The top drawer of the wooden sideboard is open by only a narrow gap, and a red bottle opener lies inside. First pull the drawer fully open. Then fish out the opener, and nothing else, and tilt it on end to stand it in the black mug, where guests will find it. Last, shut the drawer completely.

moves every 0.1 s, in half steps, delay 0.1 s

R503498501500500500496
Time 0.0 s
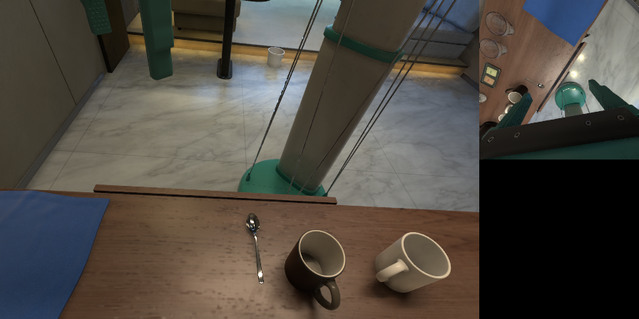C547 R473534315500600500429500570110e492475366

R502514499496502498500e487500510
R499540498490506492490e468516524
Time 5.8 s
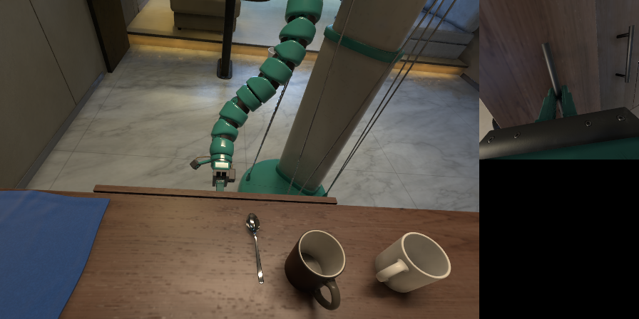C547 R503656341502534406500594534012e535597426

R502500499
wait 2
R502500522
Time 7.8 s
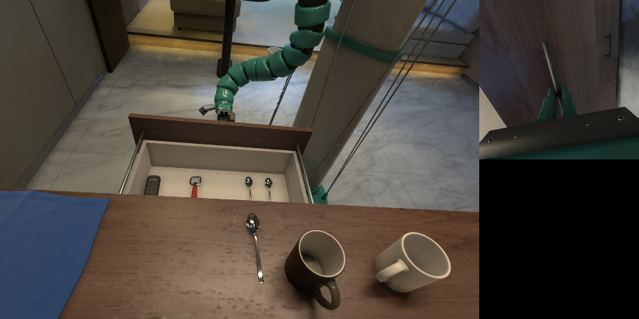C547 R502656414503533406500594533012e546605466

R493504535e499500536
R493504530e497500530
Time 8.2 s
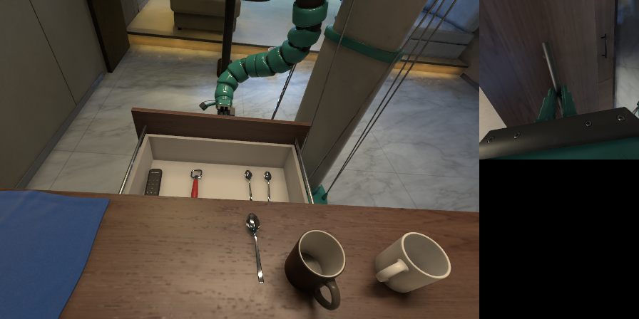C547 R502656421503533406500594533012e546605474

hold
hold
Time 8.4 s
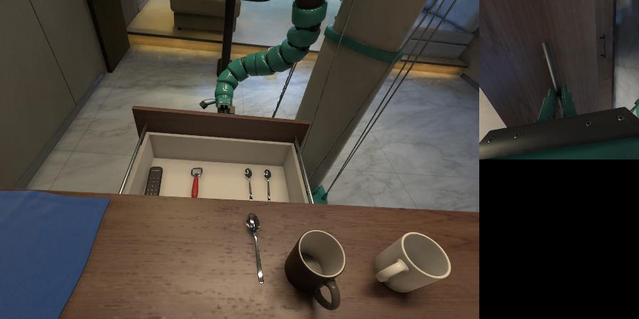C547 R502656422503533406500594533012e546605476

R494502506
R496502509e504498514
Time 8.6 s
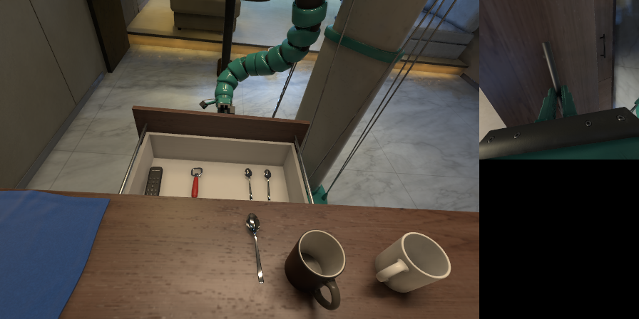C547 R502656422503533406500594533012e546605476

R498500513e505498520
R499500514e506498517
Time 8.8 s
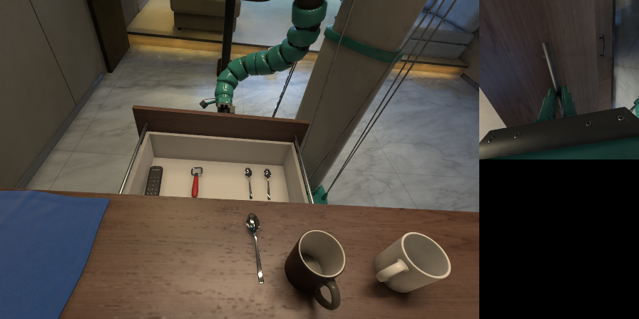C547 R502656423503533406500594533012e546605478

hold
hold
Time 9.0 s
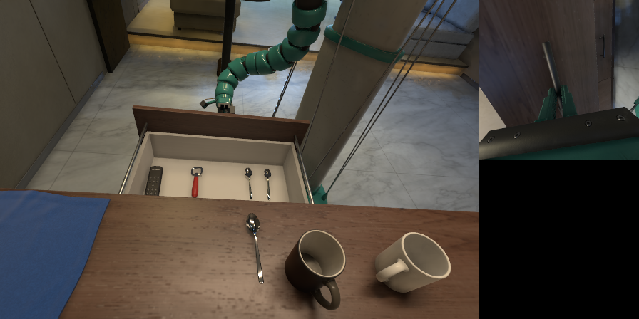C547 R502656423502533406500594533012e547605479

R501500513
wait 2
R501500513501500502533
hold
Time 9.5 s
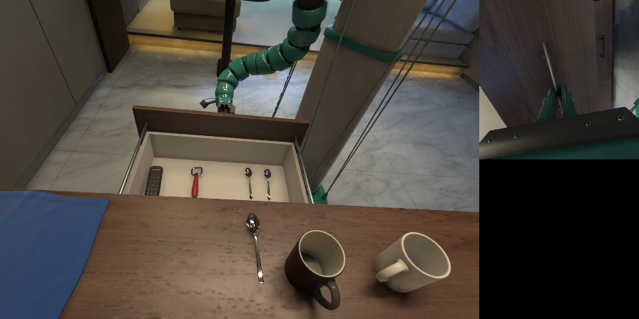C547 R502656423502533406500594533012e547605479

hold
hold
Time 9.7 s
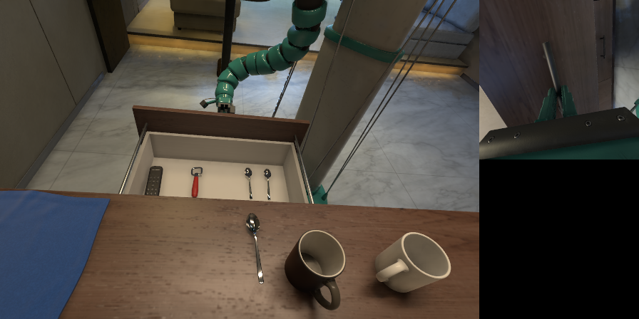C547 R502656423502533406500594533012e547605479

hold
hold
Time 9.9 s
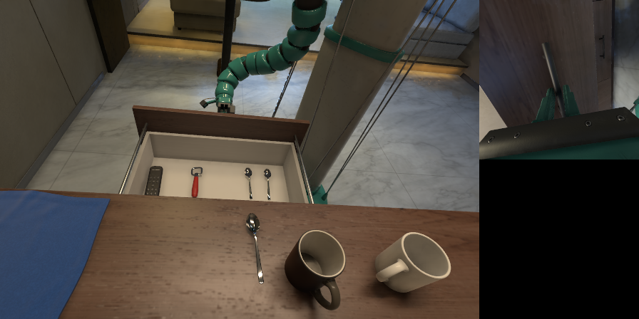C547 R502656424502534406500594534028e547605480

hold
R502500496
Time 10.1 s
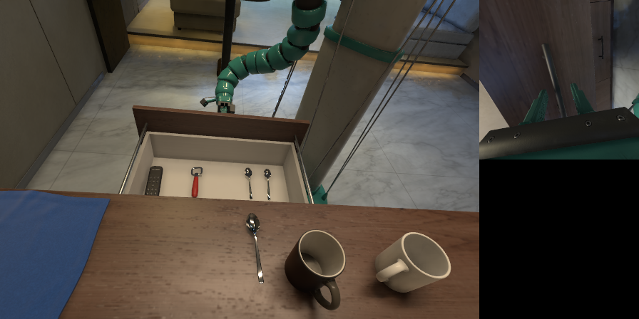C547 R502656425502534406499594534045e547605480

R502494511
R500482535e503488543
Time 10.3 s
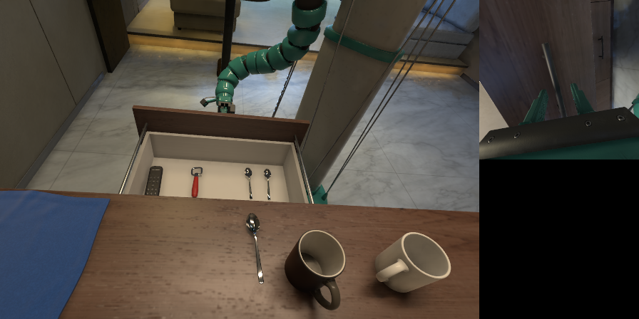C547 R502656425502534406499594534045e547605480

R497458542506492506500e501476563
R491430524510480513500e492462564
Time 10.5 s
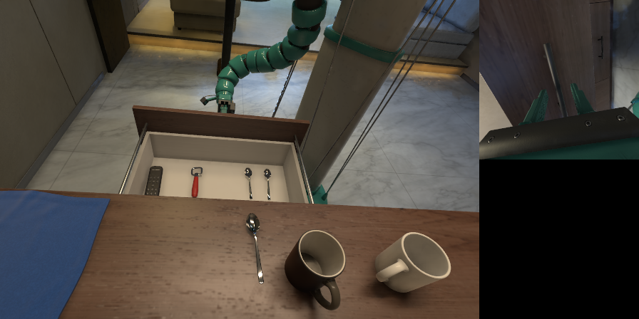C547 R502654428502534406499594534045e548604484

R485412498512474520500e478454553
R480406479515472524500e467454534
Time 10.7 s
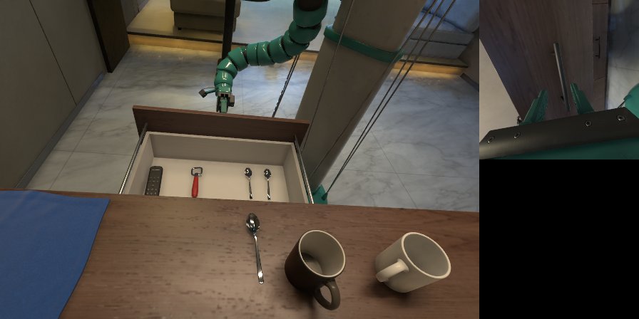C547 R501648432506538408493592538045e547600490

R477408470515472524500e456454527
R473414467516474526500e445452524
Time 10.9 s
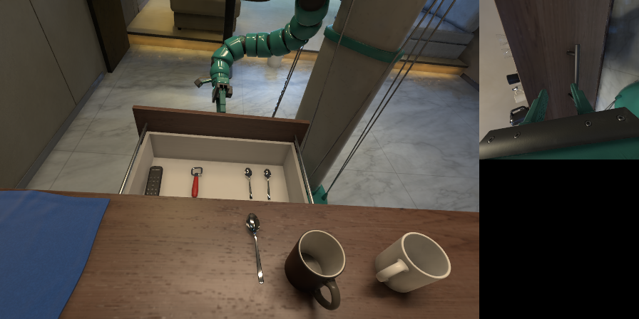C547 R499638430512544411482589542045e544594494

R474420465516474526500e440454513
R477428462516476526500
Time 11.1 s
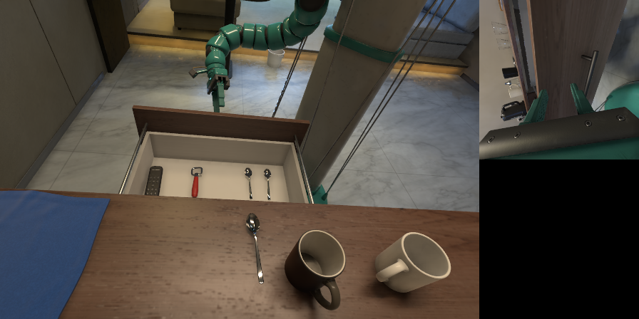C547 R497629427516551415470584545045e539589497

R479438459517476525500
R482448455518474526500
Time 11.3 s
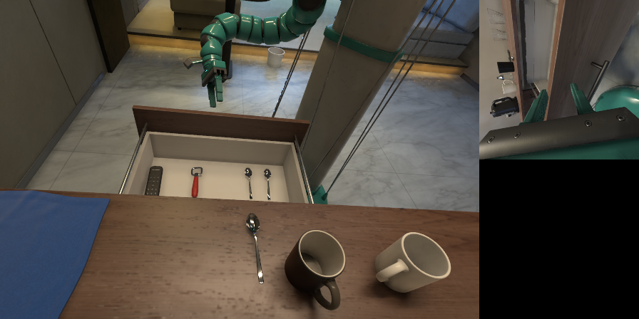C547 R494622423518558420458578547045e533585497

R487460452516474526500e425458492
R490472450515472524500e423456489
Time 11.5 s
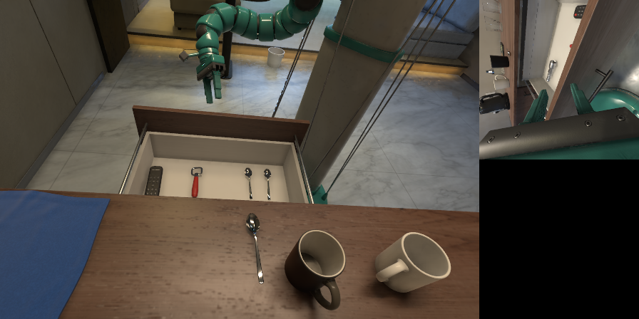C547 R492616419520565427447570548045e526581495

R492484449516472523500e425466469
R493494446518472522500e433476452
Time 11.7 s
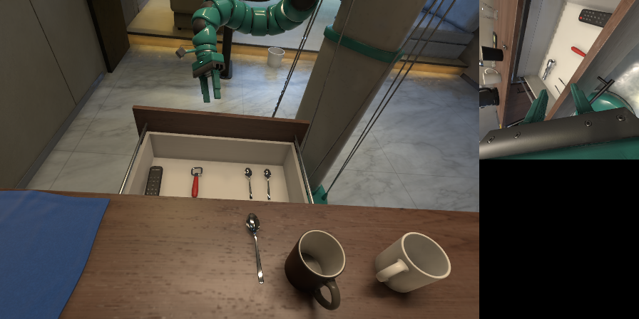C547 R491613413521571432436562546045e518577494

R493508443517472520500e437482442
R492520441517472520500
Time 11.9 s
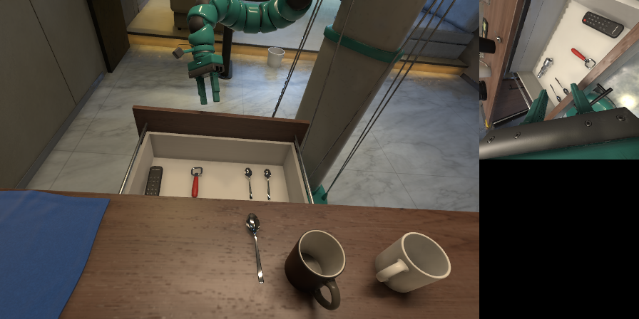C547 R490613408521577440427554542045e510574489

R492530441520472521500
R492540441521472520500
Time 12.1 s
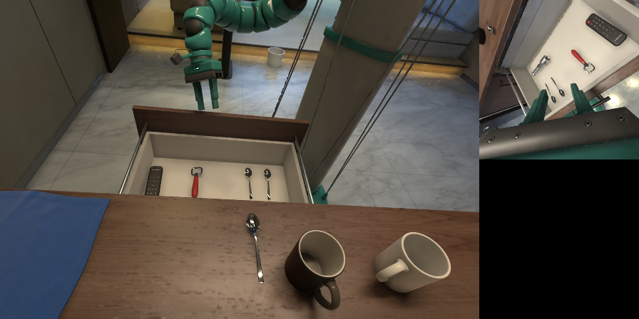C547 R489615401522582447419546537045e504572482

R491550442520472518500
R489558443521472520500
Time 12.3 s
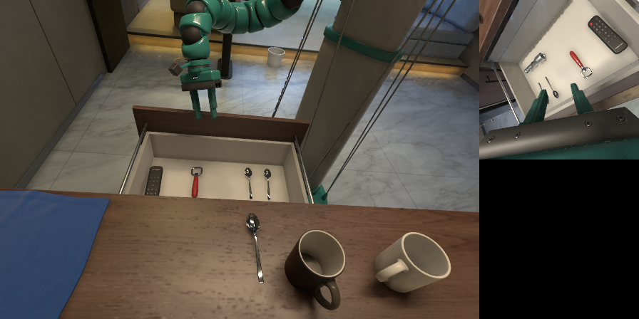C547 R488619395521587455413538532045e499572473

R487564445524474520500
R487568447524474520500
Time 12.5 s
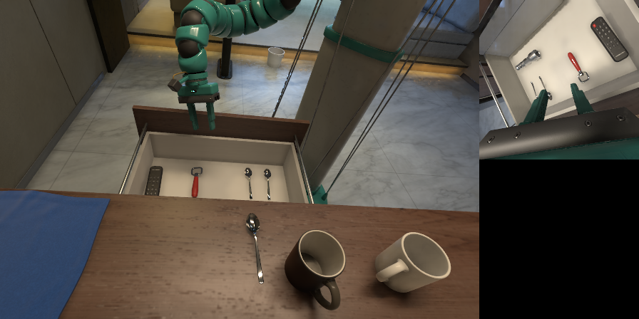C547 R487626389520591464408530525045e495572463

R487574452524474520500
R487576456524474520500
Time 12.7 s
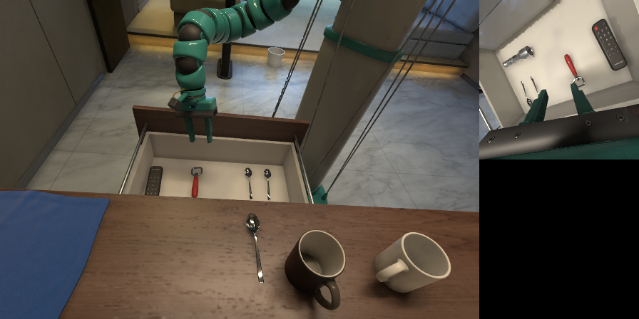C547 R486633383517595474404522517045e494572451

R487574456522476521500
R487574456522476521500
